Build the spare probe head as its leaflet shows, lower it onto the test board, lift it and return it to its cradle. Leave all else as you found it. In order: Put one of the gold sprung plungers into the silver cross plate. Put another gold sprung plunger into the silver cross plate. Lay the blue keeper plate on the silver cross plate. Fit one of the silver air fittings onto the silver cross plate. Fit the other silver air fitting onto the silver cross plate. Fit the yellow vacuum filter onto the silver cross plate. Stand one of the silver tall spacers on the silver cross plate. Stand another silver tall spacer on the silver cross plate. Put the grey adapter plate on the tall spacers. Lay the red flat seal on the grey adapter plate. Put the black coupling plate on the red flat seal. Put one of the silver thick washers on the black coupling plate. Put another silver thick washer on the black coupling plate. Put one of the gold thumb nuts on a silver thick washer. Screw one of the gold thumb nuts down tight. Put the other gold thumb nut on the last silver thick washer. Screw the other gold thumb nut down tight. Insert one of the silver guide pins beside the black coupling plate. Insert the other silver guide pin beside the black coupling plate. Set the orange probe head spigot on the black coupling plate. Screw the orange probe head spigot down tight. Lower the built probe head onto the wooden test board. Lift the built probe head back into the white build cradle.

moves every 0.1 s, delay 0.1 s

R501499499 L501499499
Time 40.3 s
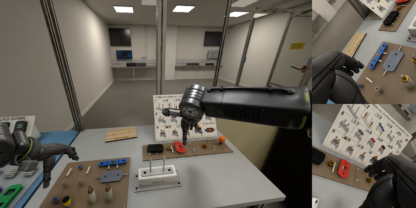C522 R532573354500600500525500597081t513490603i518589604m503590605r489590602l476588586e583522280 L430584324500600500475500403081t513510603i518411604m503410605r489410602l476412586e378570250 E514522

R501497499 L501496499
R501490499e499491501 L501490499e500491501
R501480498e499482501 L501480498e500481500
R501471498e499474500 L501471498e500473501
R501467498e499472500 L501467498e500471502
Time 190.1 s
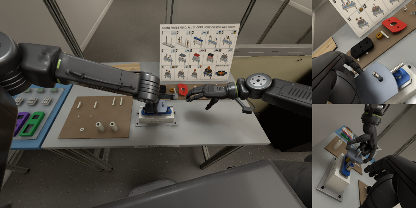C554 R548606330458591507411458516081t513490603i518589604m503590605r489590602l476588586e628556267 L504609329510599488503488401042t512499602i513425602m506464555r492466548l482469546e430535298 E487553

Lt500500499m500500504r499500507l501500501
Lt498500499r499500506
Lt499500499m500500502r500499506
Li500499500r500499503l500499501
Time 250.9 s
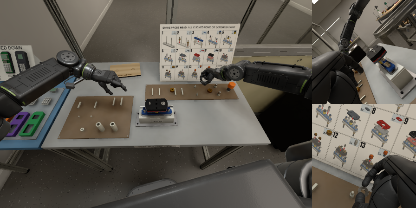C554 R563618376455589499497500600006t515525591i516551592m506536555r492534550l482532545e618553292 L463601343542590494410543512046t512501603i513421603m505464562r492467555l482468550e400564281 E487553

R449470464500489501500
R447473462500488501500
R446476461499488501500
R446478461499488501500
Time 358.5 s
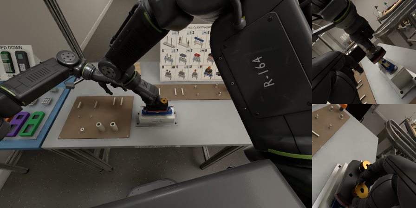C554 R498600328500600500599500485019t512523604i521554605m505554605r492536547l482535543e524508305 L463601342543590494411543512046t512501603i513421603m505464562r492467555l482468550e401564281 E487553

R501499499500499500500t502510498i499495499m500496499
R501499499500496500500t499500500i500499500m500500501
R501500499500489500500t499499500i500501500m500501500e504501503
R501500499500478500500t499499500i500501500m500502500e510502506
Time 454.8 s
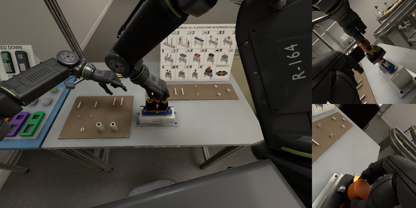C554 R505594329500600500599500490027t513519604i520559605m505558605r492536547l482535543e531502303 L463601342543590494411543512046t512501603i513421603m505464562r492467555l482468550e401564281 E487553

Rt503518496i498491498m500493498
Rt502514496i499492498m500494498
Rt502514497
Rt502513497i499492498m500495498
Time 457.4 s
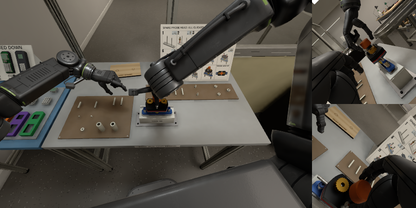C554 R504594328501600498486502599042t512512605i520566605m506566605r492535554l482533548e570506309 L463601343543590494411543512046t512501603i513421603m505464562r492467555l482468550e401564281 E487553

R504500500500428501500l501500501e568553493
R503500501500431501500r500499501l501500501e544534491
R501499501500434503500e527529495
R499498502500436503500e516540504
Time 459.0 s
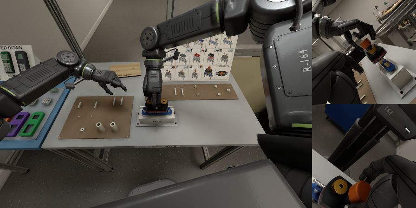C554 R505595327500600499502499400042t513512605i520566605m506566605r492534555l482533550e558517318 L463601342543590494411543512046t512501603i513421603m505464562r492467555l482468550e401564281 E487553

R502498501501497500500
R502499500
hold
hold
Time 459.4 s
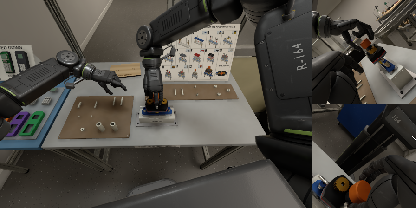C554 R505594328500600500511500401042t513512605i520566605m506566605r492534555l482533550e550512315 L463601342543590494411543512046t512501603i513421603m505464562r492467555l482468550e400564281 E487553

hold
hold
R500500499
hold
hold
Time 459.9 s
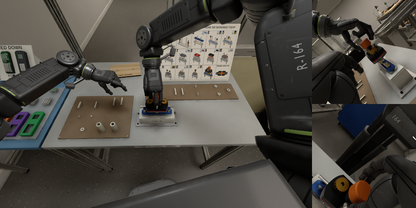C554 R505594328500600500511500401042t513512605i520566605m506566605r492534555l482533550e550511315 L463601342543590494411543512046t512501603i513421603m505464562r492467555l482468550e400564281 E487553

hold
Rt500505500i500496500m500496500
Ri500495500m500495500
R501499499500501500500t500505500i500495500m500495500
R501499499500502500500t500505500i500495500m500495500
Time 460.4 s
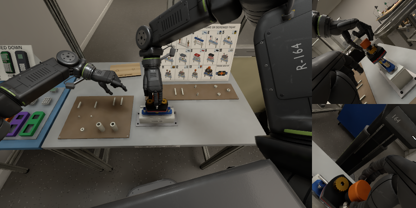C554 R505594328500600500510500401034t513516605i520563605m506563605r492534555l482533550e550512315 L463601342543590494411543512046t512501603i513421603m505464562r492467555l482468550e400564281 E487553

R501499499500504500500t500505500i500495500m500495500
R501500499500508500500t500504499i500499500m500499500e507506504
R501500499500515500500t501512497i499496499m500496498r500500498l500500499e516508505
R501500499500525500500t502520495i499492498m499492497l500500498e528512507
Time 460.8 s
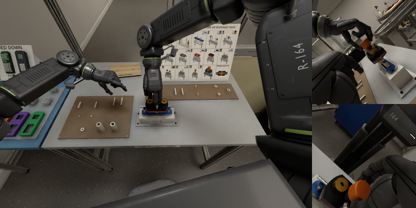C554 R505594328500600500505500400030t512517605i520560606m506560606r492534555l482533550e551512315 L463601342543590494411543512046t512501603i513421603m505464562r492467555l482468550e401564281 E487553

R501500499500541500500t503520494i499491497r500500497e546516506
R501499499500556500500t503521494i499489497m499490497l501500498e563520503
R501499499500567500500m500490497r500500498l501500498e574524498
R501499499500572500500r500500498e574523491
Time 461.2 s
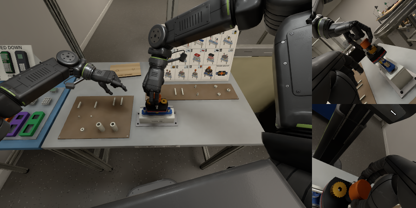C554 R505594328501600500460501408027t512520604i520559605m505559605r492534553l482533547e564516316 L463601342543590494411543512046t512501603i513421603m505464562r492467555l482468550e400564281 E487553

R501499499500574501500r500500498l500500498e568519484
R501499499500574501500e555508479
R501499499501570502500i498489498r500500498l500500498e536492477
R500499499501566501500
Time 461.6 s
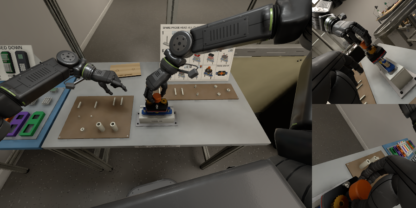C554 R505594329502600500406502467027t512520604i520559605m505559605r492534551l482533545e586521312 L463601342543590494411543512046t512501603i513421603m505464562r492467555l482468550e400564281 E487553

R500499499501557501500e487452477
R501499498500548501500t503520494r500501498l500501499e483459483
R500499497500540501500e492482492
R500499497500536501500e504504501
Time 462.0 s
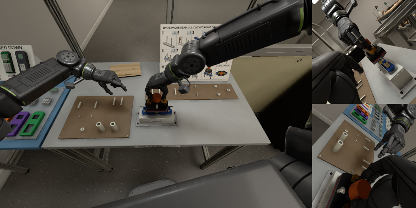C554 R505594329501600500404501528027t513520604i520559605m505559605r492534548l482534544e586509305 L463601343543590494411543512046t512501603i513421603m505464562r492467555l482468550e401565281 E487553

R500500498500539500500e512525511
R500499499501550500500e510541521
R500499501501563500500t503519495r499501499l500501499e492536527
R500499501502571500500e466517527
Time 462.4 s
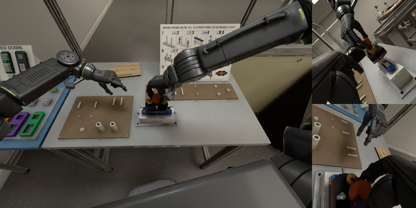C554 R504594328501600498427502568027t512520604i520559605m505559605r492534548l482534543e588513306 L463601343542590494410543512046t512501603i513421603m505464562r492467555l482468550e400564281 E487553

R500499500502574500500e439488519
R499499499502574499500t502518495i499490497m500491497r500501500e417463506
R500499498501574499500e404448489
R500499499501575498500i499491498m500492498e406454481
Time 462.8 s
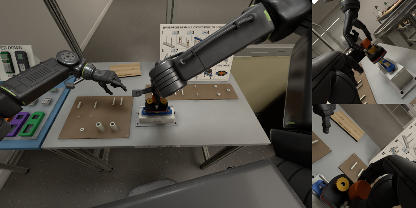C554 R504594328499600498499502600027t512519604i520559605m505559605r491536547l482535543e574514313 L463601342542590494410543512046t512501603i513421603m505464562r492467555l482468550e400564281 E487553

R501498499501575498500e414466477
R501498499501575498500t504519495i498490498m500491497e426482479
R501498499501575498500e436491481
R500498499500575499500e451503490
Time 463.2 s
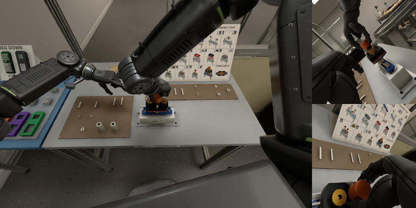C554 R505594329500600499579501561027t513519604i520559605m506559605r492536547l482535543e542500306 L463601343543590494411543512046t512501603i513421603m505464562r492467555l482468550e401565281 E487553

R500499498500570499500e463508496
R500499498500560499500t502518495i499491497m499492497e472508497
R500499498500544499500e477505496
R500498498500527500500i499491498m499493498
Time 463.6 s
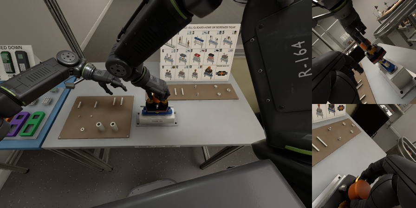C554 R505594329500600500600500496027t512519604i520559605m505559605r492536547l482535543e532502303 L463601342543590494411543512046t512501603i513421603m505464562r492467555l482468550e401564281 E487553

R500498498t503519495i499490498m500492498
Rt503521494m500490497
Rt503520494i498489497
Rt503519494m500490496
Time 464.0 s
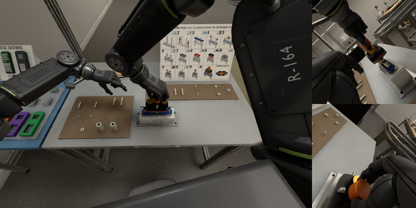C554 R505594328500600500599500484027t512520604i520559605m505559605r492536547l482535543e530502303 L463601342543590494411543512046t512501603i513421603m505464562r492467555l482468550e401564281 E487553

Rt503518495i498490497m500491496
hold
hold
R502498499t502519495i499489497
Rt502520494i499488497m500490497
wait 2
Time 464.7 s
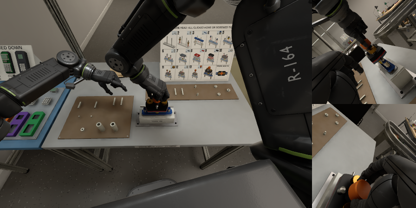C554 R505594328500600500599500485027t513519604i520559605m505559605r492536547l482535543e530502303 L463601342543590494411543512046t512501603i513421603m505464562r492467555l482468550e401564281 E487553

R501499499499497500500t502518495i499490498m500492497
R501499499499493500500t501508499i499496499m500497499
R501499499500483500500t500499500i500501500m500501500e508502505
R502499499500472500500i500501500e514501506
R501499499500456500500t499499500i500502500m500502500
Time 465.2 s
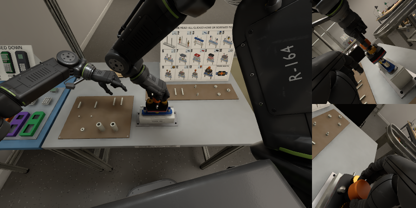C554 R505594328500600499600500491029t514518605i520560605m505559605r492536547l482535543e531502303 L463601342543590494411543512046t512501603i513421603m505464562r492467555l482468550e401564281 E487553

R501500499500442500500t499498500i500502500m500502500
R501499499500432501500t499496500i500505500m500505500
R501499498500428501500t499494500i500505500m500505500r500499504l500499501e534487497
R501499498500427501500t500496500m500504500r500499503l500498505e553499510
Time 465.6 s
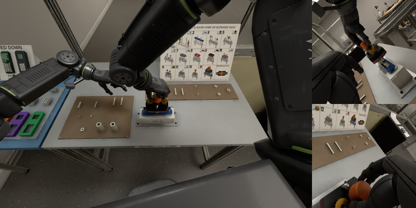C554 R505594329500600499589500546035t513515605i520563605m505562605r492536547l482535543e537499302 L463601342543590494411543512046t512501603i513421603m505464562r492467555l482468550e401564281 E487553

R501500498500427501500r500498506l500499504
R501500498500426501500m500501500r500499504e577520520
R500500498500426501500r500499504l501500503e591537522
R500499497500426501500l501499503e603558522
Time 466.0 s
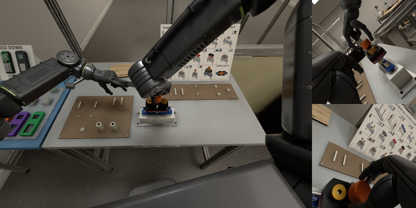C554 R505594329500600499527501596042t513512605i520566605m505566605r492534553l482534547e554499305 L463601343543590494411543512046t512501603i513421603m505464562r492467555l482468550e401564281 E487553

R502500499500427501500r500500502e601567513
R503500500501428501500e588566502
R504500501500428501500e568552493
R503500500500431502500
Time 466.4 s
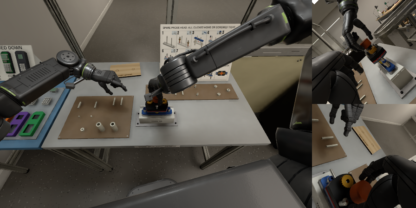C554 R504594328502600498448502585042t513511605i520566605m505566605r492534555l482533550e584517311 L463601343542590494410543512046t512501603i513421603m505464562r492467555l482468550e400564281 E487553

R501499501500434502500e527528495
R499498502500436503500e516540504
R499499502499435503500
R499499500498432503500
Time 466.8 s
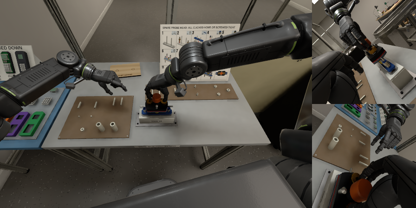C554 R505594328503600500404503526042t513511605i520566605m505566605r492534556l482533550e596528309 L463601343543590494410543512046t512501603i513421603m505464562r492467555l482468550e400565281 E487553

R500499499498429503500
R499499498498427502500e463524526
R498499497498426502500e452514527
R498499497497426501500e441494525
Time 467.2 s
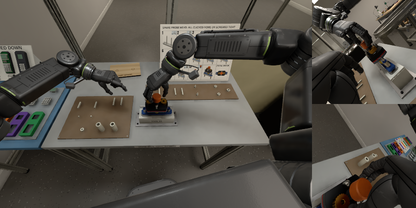C554 R505594329502600501412502452042t513511605i520566605m505566605r492534556l482533550e592540315 L463601342542590494410543512046t512501603i513421603m505464562r492467555l482468550e400564281 E487553

R497499496497427501500e425456517
R498499497498433500500e411423502
R499498498499444500500e404410486
R501496501500460499500e415427477
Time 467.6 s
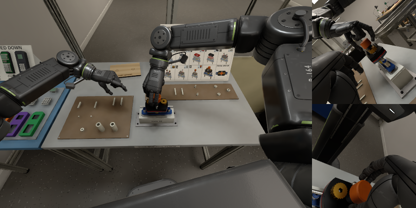C554 R504595327499600499475499403042t513511605i520566605m505566605r492534556l482533550e571531321 L463601342542590494410543512046t512501603i513421603m505464562r492467555l482468550e400564281 E487553

R502496502501478499500e443456481
R502497502501490500500e471481489
hold
hold
